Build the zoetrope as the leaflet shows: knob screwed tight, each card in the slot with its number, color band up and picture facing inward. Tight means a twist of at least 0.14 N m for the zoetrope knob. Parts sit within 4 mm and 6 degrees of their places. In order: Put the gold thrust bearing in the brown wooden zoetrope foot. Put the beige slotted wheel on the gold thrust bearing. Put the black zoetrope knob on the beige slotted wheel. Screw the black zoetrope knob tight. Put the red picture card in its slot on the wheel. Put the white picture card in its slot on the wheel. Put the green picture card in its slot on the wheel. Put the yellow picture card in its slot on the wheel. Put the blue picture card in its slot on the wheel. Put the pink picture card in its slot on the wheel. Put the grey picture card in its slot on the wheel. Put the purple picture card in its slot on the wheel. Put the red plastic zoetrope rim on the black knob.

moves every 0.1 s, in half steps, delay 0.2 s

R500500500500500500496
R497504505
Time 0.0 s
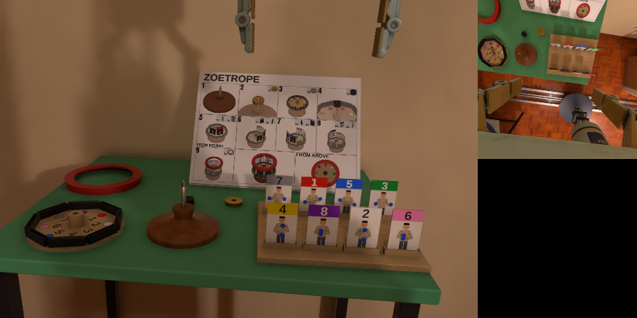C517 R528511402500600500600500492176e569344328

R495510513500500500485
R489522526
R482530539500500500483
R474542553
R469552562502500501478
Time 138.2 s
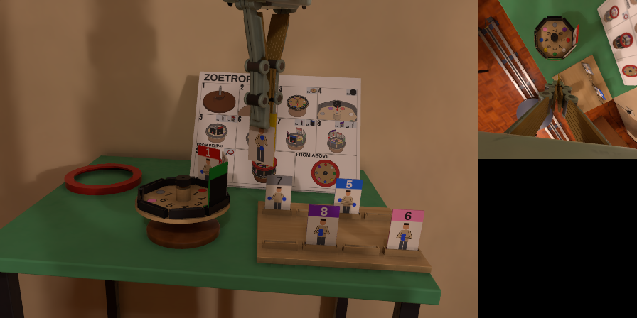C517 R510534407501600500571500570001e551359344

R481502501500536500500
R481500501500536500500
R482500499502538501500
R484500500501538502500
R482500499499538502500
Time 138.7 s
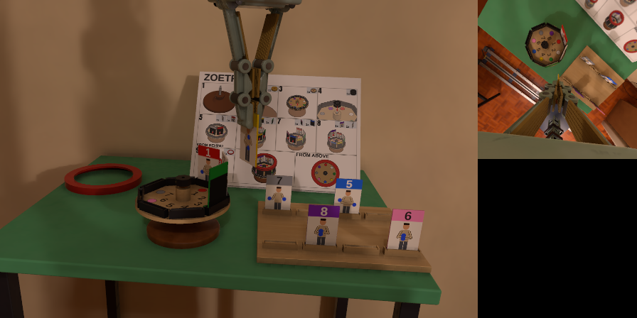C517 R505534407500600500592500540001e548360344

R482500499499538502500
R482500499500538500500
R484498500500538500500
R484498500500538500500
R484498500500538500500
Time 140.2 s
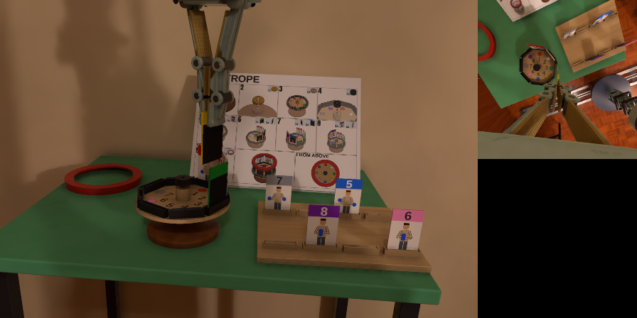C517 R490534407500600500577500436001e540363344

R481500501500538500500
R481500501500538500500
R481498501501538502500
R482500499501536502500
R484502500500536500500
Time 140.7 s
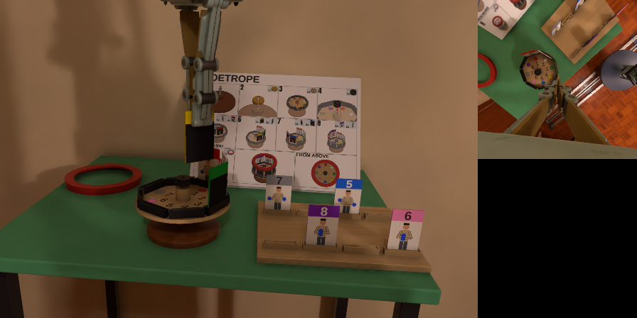C517 R485534407500600500549500413001e538365344

R484508500500534500500
R485518500500528500500
R490530499499520502500
R494544500499512502500
R498552501
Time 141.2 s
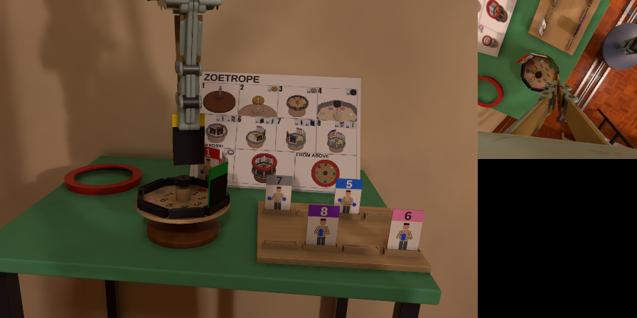C517 R481537407500600500524500403001e535367345

R500554500
R499548502502500501500
R502538501
R502528501
R502518499
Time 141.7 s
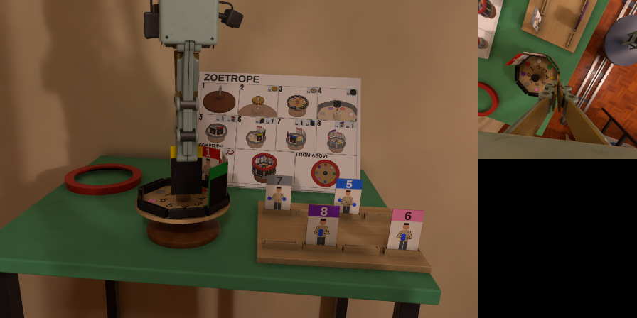C517 R481551407500600500520500402001e529375351

R501510498
hold
R500502500
hold
hold
R498502499
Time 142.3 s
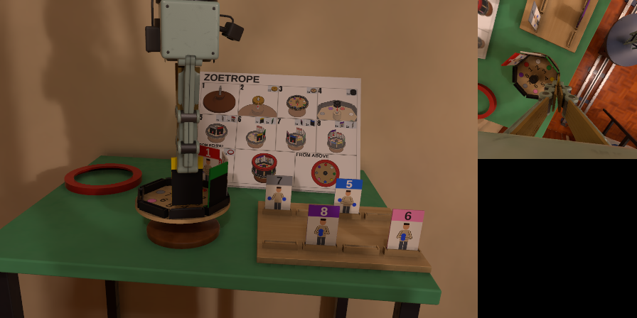C517 R481554407500600500520500402001e528376352

R498506499
R498510499
R500512500
R500514500
R500514500
R498512499
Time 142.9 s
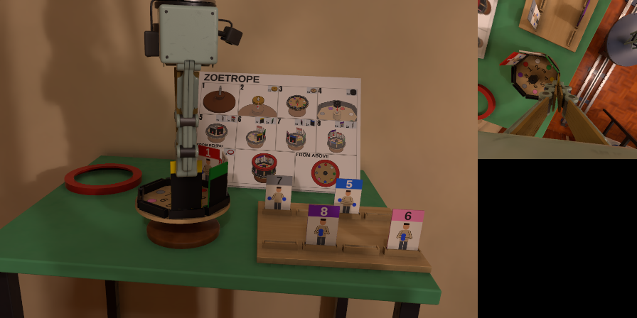C517 R481556407500600500520500402001e527378353

R498510499
R500510500
R500508500
hold
hold
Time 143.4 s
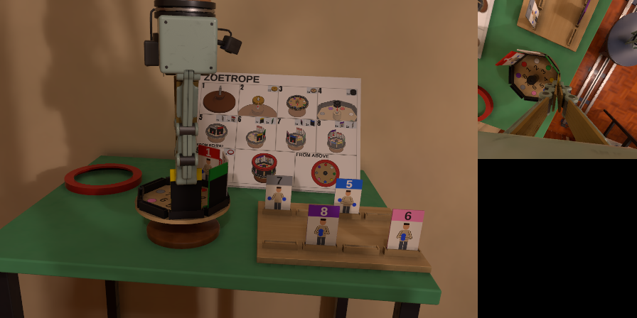C517 R481559407500600500520500402001e526380354

hold
hold
hold
hold
hold
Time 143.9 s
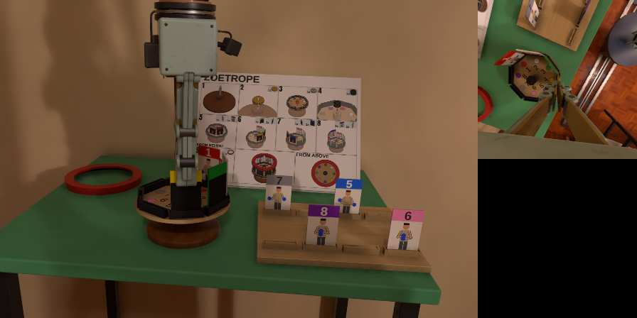C517 R481560407500600500520500402001e526380354

hold
R500500500500500500514
R500502500500500500512
hold
hold
R500500500
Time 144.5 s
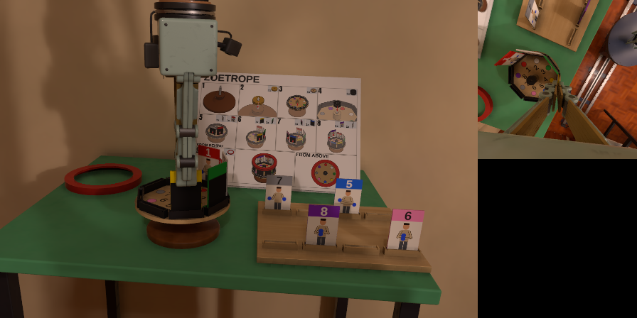C517 R481560407500600500520500402001e526380354

hold
hold
hold
hold
hold
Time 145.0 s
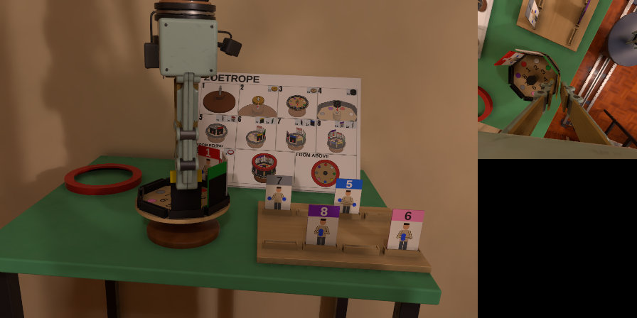C517 R481560407500600500520500402018e526380354

hold
R500494500
R500484500
R501472498
R500462500
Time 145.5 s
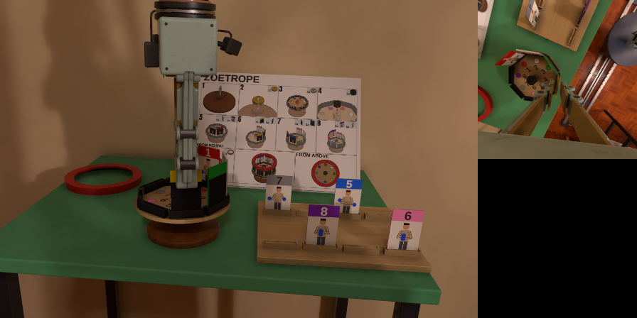C517 R481558407500600500520500402018e527379354

R501452502
R507450506498500499503
R520458511
R539472516
R562486524500502500500
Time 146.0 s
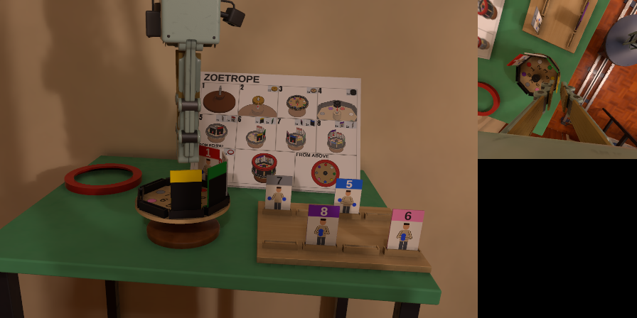C517 R483546408499600500520500402021e532372350

R578494533
R590500536501502498500
R594506537499502498500
R593508539
R595506541501502498500
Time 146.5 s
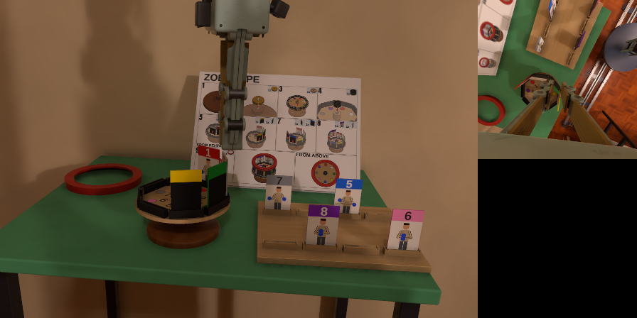C517 R504545417499600500519500402021e545369355

R593506539
R594506537501502496500
R593508539501502496500
R593508539501502496503
R593508539
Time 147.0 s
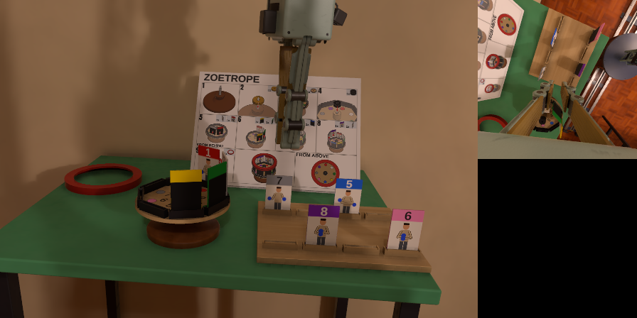C517 R527547426499600499517500402021e557368361

R591508538501502498500
R586512535501506498500
R577518528501508496500
R560532522503514497500
R542546515503520497500
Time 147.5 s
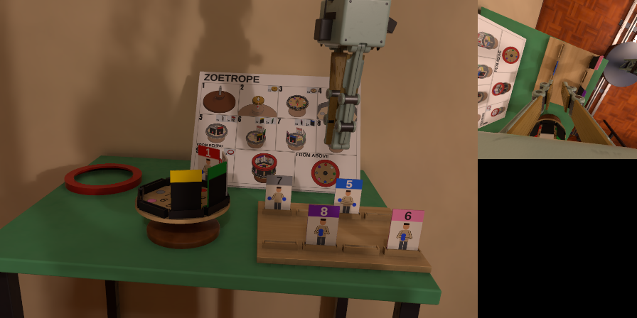C517 R553550437498600499513499401024e574371370

R521558507501522496500
R506562502501522496497
R499556502502516499500
R499550502502506499495
R499542502502502499500
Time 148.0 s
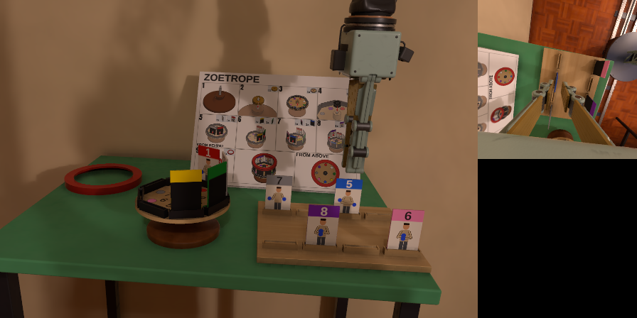C517 R559564439500600499495499400021e575380380

R500536500
R500524500502500501500
R500514500
R500506500
hold
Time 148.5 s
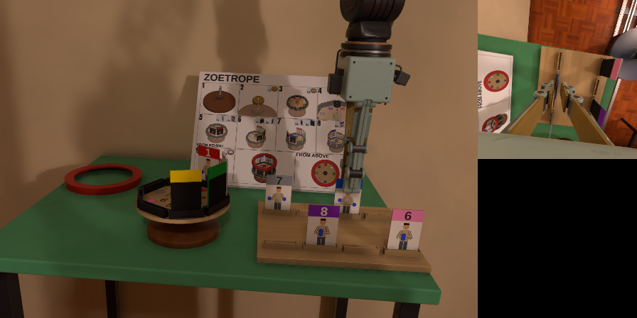C517 R559573440500600500494500400018e573385384

hold
R500500500500500500481
hold
hold
hold
hold
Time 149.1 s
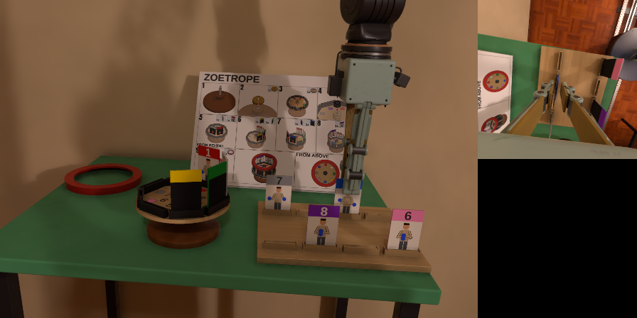C517 R559573439500600500494500400008e573385384

hold
hold
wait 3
R500496500
R500490500
R500482500
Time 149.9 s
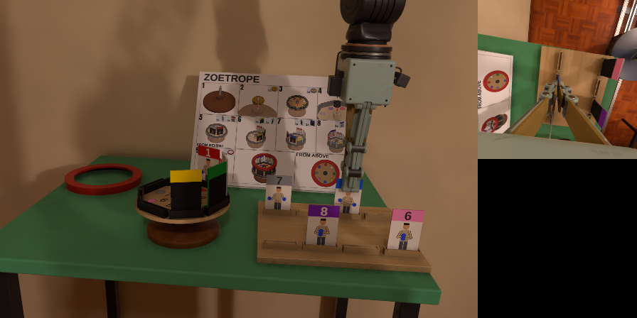C517 R559573440500600500494500400001e573385384

R498474499
R498462499
R500450500
R501436498
R499428498
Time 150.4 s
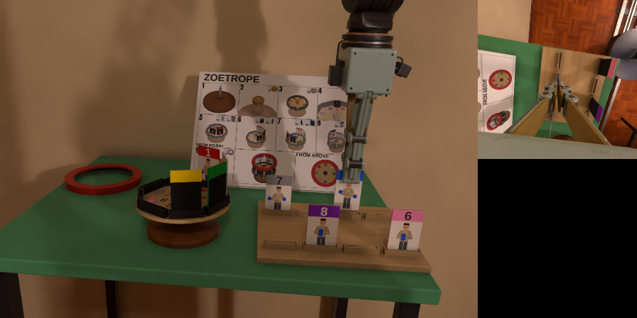C517 R559566440500600500494500400001e574379379

R490420497498494499500
R480416497498486499500
R467420491498478499500
R456430487498472499500
R448448486498466499500
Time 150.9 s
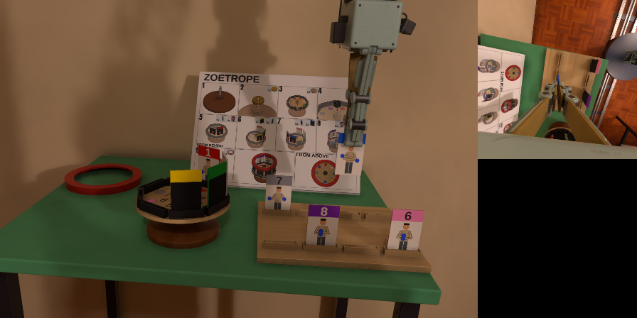C517 R557547439500600501499501400001e576369369

R444464483498462499500
R446480484498460501500
R448492484498462501500
R452500486499462502500
R452500486499462502500
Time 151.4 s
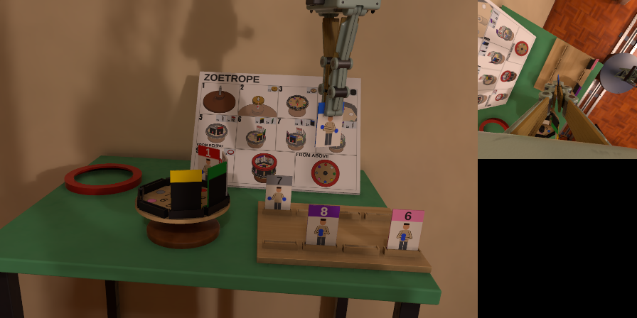C517 R542533434501600500535500406001e568363359

R455498484499462502500
R455500484499462502500
R456500485499462502500
R456498487499460502500
R454498486498460501500
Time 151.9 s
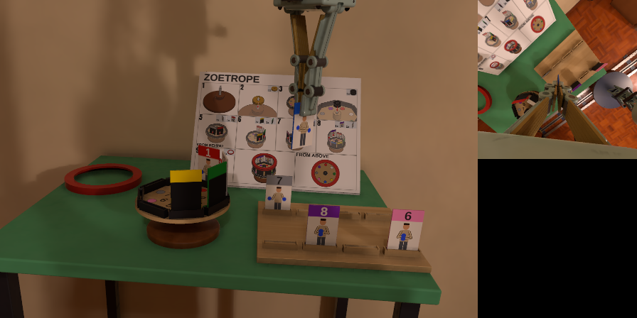C517 R529533430500600500566500425001e562363356

R452500486500462500500
R450502485500462500500
R450502485499462502500
R452500487499462502500
R452498486499462502500
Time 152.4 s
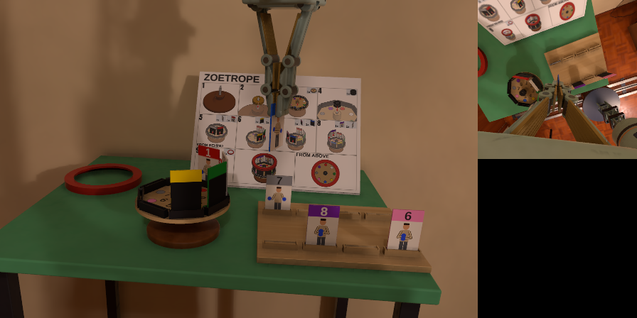C517 R516533426501600500589499454001e554364354

R455498484499462502500
R456500485499462502500
R454502486499462502500
R452502486499462502500
R452500486499462502500
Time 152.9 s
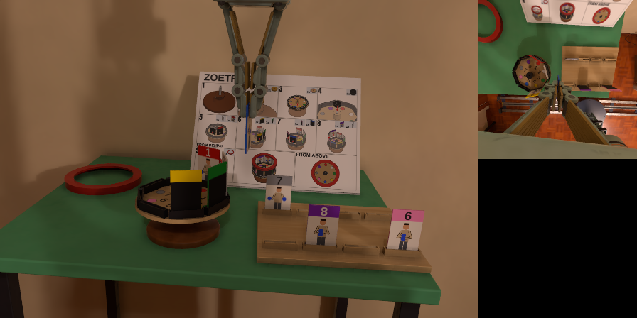C517 R504533422501600500599499489001e547365352

R452498486499462502500
R454500486499462502500
R454504486499462502500
R454502486499462502500
R452500486500462500500
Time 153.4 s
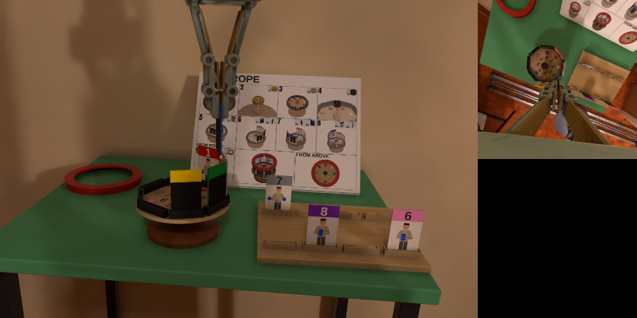C517 R491533418501600500597499526001e540367350

R452500486500462500500
R454502486499462502500
R455502484499462502500
R455502482499462502500
R455502482499462502500
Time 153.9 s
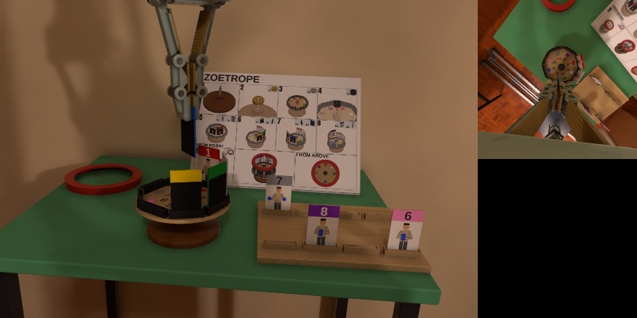C517 R478534414501600500581499559001e533370347

R458504485499466502500
R468518490499474502500
R477532494499480502500
R486546498499488502500
R492554498
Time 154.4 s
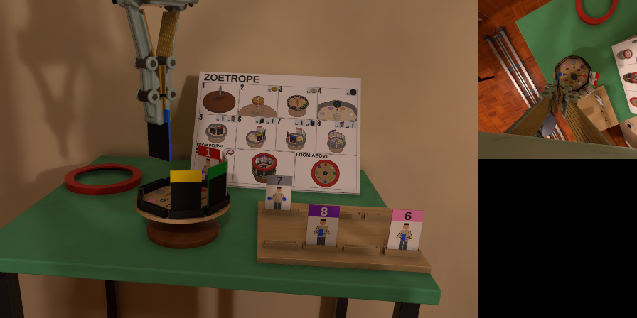C517 R467537410501600500559500581001e526374347

R498554501
R501550502
R500538500
R501530498
R500520500502500501500
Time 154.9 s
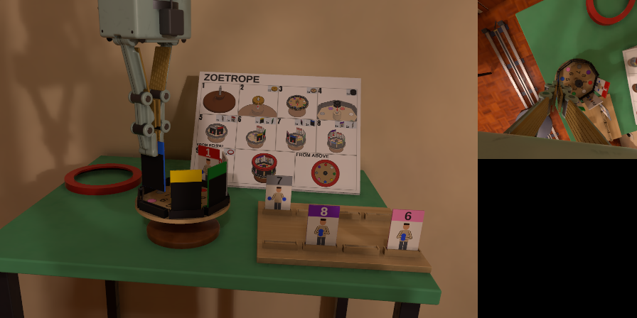C517 R466550410501600499556500583001e521381352

R500510500
hold
R500500500
hold
hold
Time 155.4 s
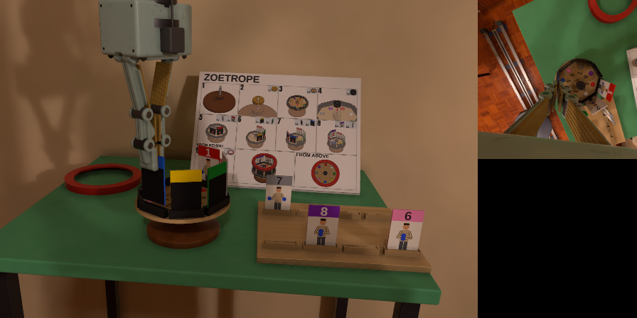C517 R466554410500600500556500583001e521382352

R500502500
R500504500
R498508501
R497510503
R499512502
R500512500
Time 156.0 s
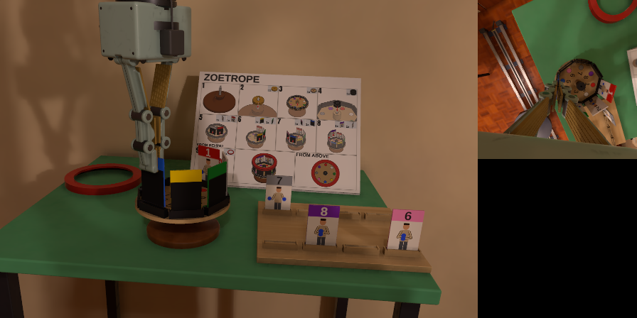C517 R466555410500600500556500583001e520383353

R500510500
R500512500
R501512498
R501512498
R500506500
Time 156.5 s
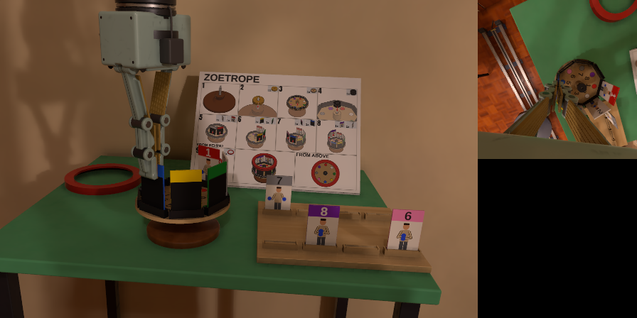C517 R466559411500600500556500583001e519385354

R500504500
hold
hold
hold
R499502502500500500514
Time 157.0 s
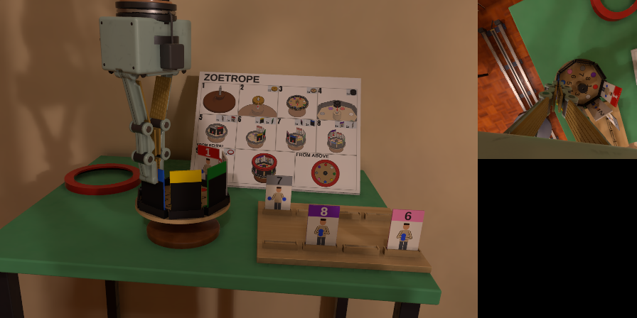C517 R466560410500600500556500583001e518386354

R499502502500500500512
R500500500
hold
hold
hold
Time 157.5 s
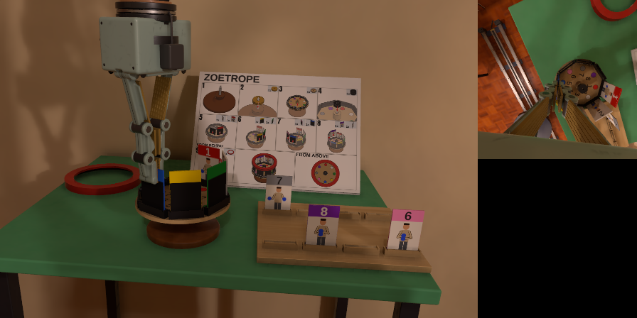C517 R466560411500600500556500583001e518386354

hold
hold
hold
hold
hold
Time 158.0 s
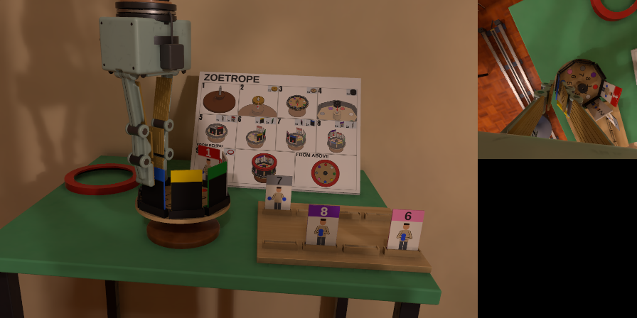C517 R466560410500600500556500583018e518386354

hold
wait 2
R500494500
R500488500
R501474498
R502462499
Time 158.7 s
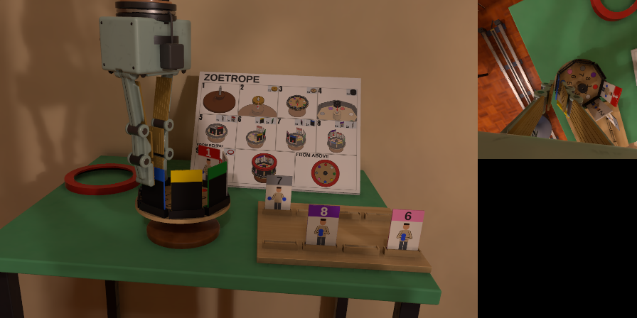C517 R466559411500600500556500583018e519385354

R504452499
R508450502500498500503
R523458500
R542470496498496499500
R567484497498494499500
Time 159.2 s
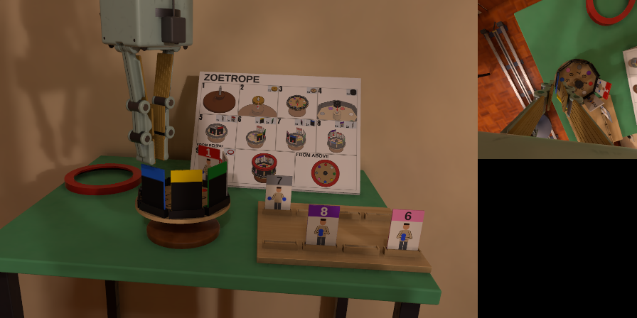C517 R467548410500600501555500583018e524377350

R588496494498494499500
R599502493501492498500
R601502493499492498500
R600504495499492498500
R604506498499490498500
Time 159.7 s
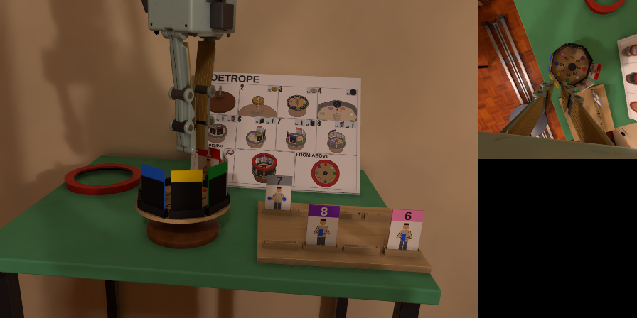C517 R486545409499600501551500586021e535370349

R603504494499490498500
R601500491499492496500
R599502493499492496500
R599504493499492496500
R601506493499492496500
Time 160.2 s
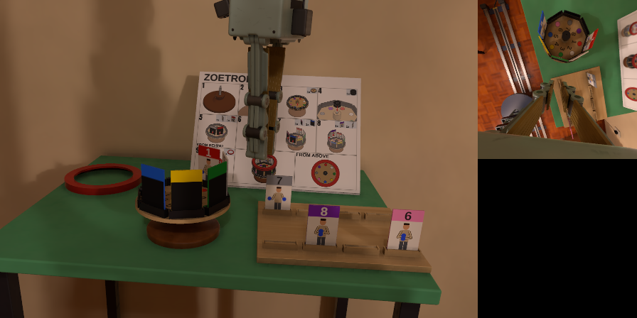C517 R516546407499600500543500590021e553363351

R601506491499492496500
R603506494499490498500
R604506496501490498500
R604506496499492496500
R600506495499492496503
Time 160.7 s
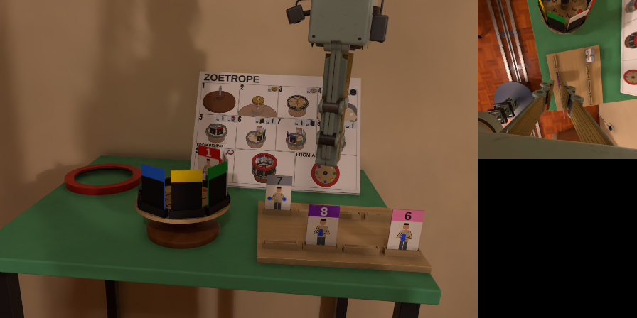C517 R541547406498600500535500594021e565360353

R594512497499490496500
R588518496501488496500
R567532497501482496500
R546544497499476496500
R523556500500476494500
